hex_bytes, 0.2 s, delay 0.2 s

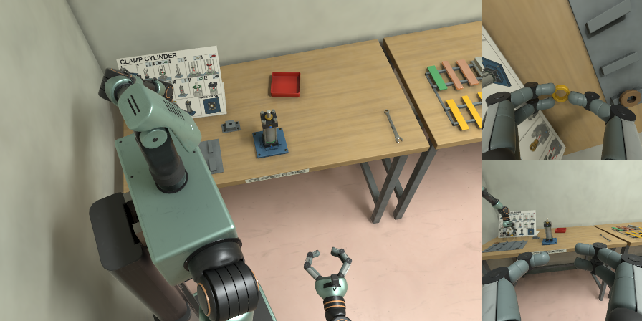R 143 1235 470, -5 3 100, 100 0 5, 34, tips 0 -26 129, 12 25 131, -12 25 131. L -409 1419 1107, 0 100 0, -37 0 -93, 17, tips 0 17 129, 12 -16 131, -12 -17 131. Base. Camera 2317, -7 84 54, 100 9 0

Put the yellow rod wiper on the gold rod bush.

800800800800800800BAA80080080080080080080080080096673B779800800800E46800800800800800800800800800800800800
